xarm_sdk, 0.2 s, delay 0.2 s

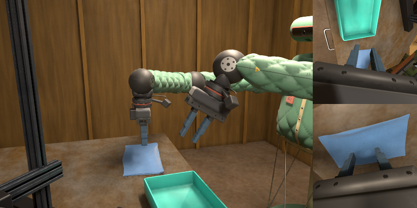R 938 204 903, 0 0 -100, 14 99 0, 50. L 853 451 993, 50 -7 -86, 85 -12 51, 28. Camera 1083 1115 1240, -20 -95 -22, -98 21 -2
right.set_servo_cartesian([937.9, 204.3, 902.7, -179.8, -0.2, 172.2])
right.set_gripper_position(385)
left.set_servo_cartesian([852.7, 451.1, 993.2, 149.7, -0.1, 82.1])
left.set_gripper_position(219)

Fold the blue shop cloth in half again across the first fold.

right.set_servo_cartesian([946.4, 203.9, 850.3, -180.2, 0.0, 172.7])
left.set_servo_cartesian([853.3, 451.2, 992.4, 149.7, -0.1, 82.1])
